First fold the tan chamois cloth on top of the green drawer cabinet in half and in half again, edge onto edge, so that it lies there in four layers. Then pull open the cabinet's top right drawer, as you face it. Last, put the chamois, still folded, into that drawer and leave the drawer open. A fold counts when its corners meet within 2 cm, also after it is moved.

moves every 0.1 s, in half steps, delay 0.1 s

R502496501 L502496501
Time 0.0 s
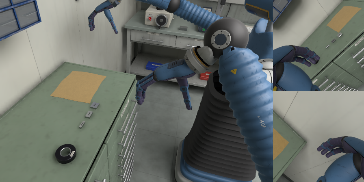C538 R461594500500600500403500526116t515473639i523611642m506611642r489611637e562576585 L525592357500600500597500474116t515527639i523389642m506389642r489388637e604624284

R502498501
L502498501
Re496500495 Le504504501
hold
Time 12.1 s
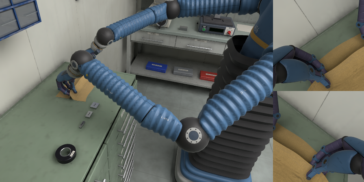C538 R438646471495598481403500522003t515531644i523548642m506549642r490544638e558578558 L430646435504598519598500479003t515468644i523450642m506450642r490453638e553624356

Rt500502500i500498500 Lt500497500i499502499
R502496501t500501500 Lt500498500i500502499
hold
Ri500499499m500501500
Lt500499499
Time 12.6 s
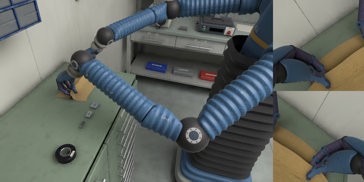C538 R438646471495598481403500522003t515530644i523548643m506548642r490544638e558578558 L430646435504598519598500479004t515469644i523450642m506450642r489455638e553624356

Rt500501500 Lt500499500
hold
Li500501500
R502492501t500502500 L503490503
R504474505 L502474506
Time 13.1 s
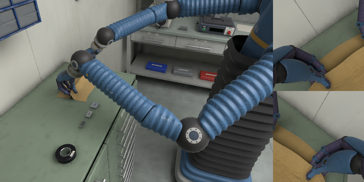C538 R438646471495598481403500522004t515530644i523548642m506549642r490544638e558578558 L430646435504598519598500479004t515469644i523450643m506450642r490455638e553624356

R504454507501500502500 L502456508m500499500
R506442513502500506500 L503442512502500506500
R509440516503500512500 L506438515504502513500
R510444520506500521500t500501500 L510442520504502522500e505500488
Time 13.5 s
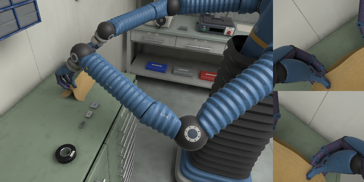C538 R438635474491598482403495522003t515530644i523548642m506550642r490543638e558572563 L430635437500598521597505478004t515469644i523451643m506449642r490456638e552622356

R512450519507502529500 L511450522507502529500
R513458521508502533500 L509458522508502533500
R514466521508502533500 L508466521510502533500
R514476521507502531500 L508472521510502533500
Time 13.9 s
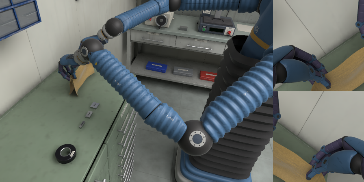C538 R439627478472595487406475523004t515530644i523548642m506550642r490543638e560569570 L431627441481595525594524478004t515469644i523451643m506449642r490456637e555624353

R512478519507502531500 L510478520507502531500
R509484516505502526500 L508484519505502526500
R509486508506502521500e501496504 L506486513506502521500
R509488502505500517500e486426489 L505488511506502519500
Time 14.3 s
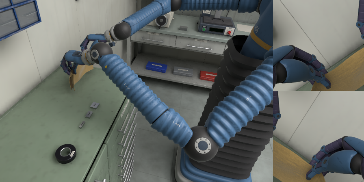C538 R440623481453588492413456523004t515530644i523548642m506550642r490543638e563571577 L431623445463588530587544478004t515469644i523451643m506449642r490456637e560630352

R508486506503500518500e477356471 L507488510505502517500
R508486512503502518500e478322448 L507486510505502517500
R507486517505502515500e481330420 L507488510503500518500
R506490515505502509500e487388429 L505492509501500512500
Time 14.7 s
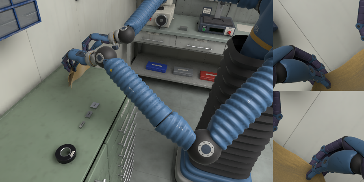C538 R441621483440580495421442521004t515530644i523548642m506550642r490543638e560537568 L431621447451580533579557479004t515469644i523451643m506449642r490456637e565635352

R503494512e495454462
R502498508e496498487
Re496508493
L503494503
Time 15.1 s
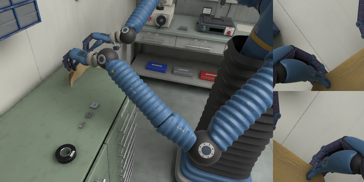C538 R441620484439579496422441521004t515530644i523548642m506550642r490543638e560530565 L431621448450579534578559479004t515469644i523451643m506449642r490456637e565636353

L504496501
hold
hold
hold
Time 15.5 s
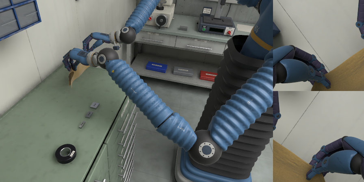C538 R441620484439579496422441521004t515530644i523548642m506550642r490543638e559530565 L431621448450579534578559479004t515469644i523451643m506449642r490456637e565636353

hold
hold
hold
hold
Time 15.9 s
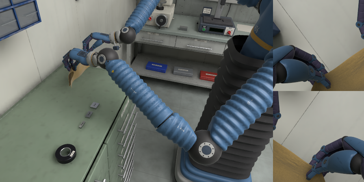C538 R441621484439579496422441521004t515530644i523548642m506550642r490543638e559530565 L431621448450580534578559479004t515469644i523451643m506449642r490456637e565636353

hold
hold
hold
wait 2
R522508498e494496481 L522506498
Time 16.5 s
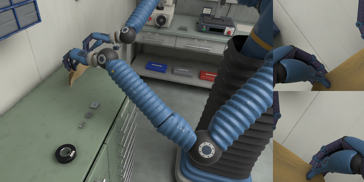C538 R441621484439579496422441521004t515530644i523548642m506550642r490543638e559530565 L431621448450580534578559479004t515469644i523451643m506449642r490456637e565636353

R541520492e496480474 L540520493
R552528487e494480466 L550528487501500502500
R552526487e493480462 L552526485
R553530489e493484462 L554528486
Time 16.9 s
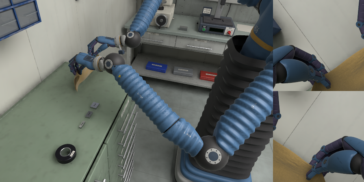C538 R449625482439579496422441521004t515530644i523548642m506550642r490543638e559526561 L439626446449579534578559479004t515469644i523451643m506449642r490456637e571640349

R553530489e493488460 L553530489
R553532489e493492462 L553532489
R552530487e493494460 L553530489
R553528489500500500500e493496462 L553528489
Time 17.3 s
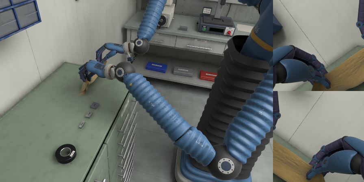C538 R461634479439579496422441521004t515530644i523548642m506550642r490543638e558521553 L451633442449579534578559479004t515469644i523451643m506449642r490456637e584645343

R552528487e493498462 L553528489
R552530487e492506465 L552530487
R553530489e492508467 L553530489
R549528490e493508469 L549528490
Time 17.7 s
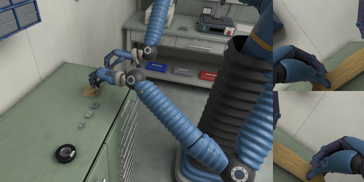C538 R471640476439579496422441521004t515530644i523548642m506550642r490543638e557520546 L462641439449579534578559479004t515469644i523451643m506449642r490456637e594649338

R543524491t500500499e493508471 L543522491
R529510493i500501500m500501500r500503500e495510483 L529510493t499500500i500500499r500497500
R518500497i500503500m500502500r500507500e497508497 L516500497t500501500i500498500m500499501r500493500
R508494500t500496500i500507500m500507500r500513500e498506501 L508492500t500505500i500493500m500494501r500490500
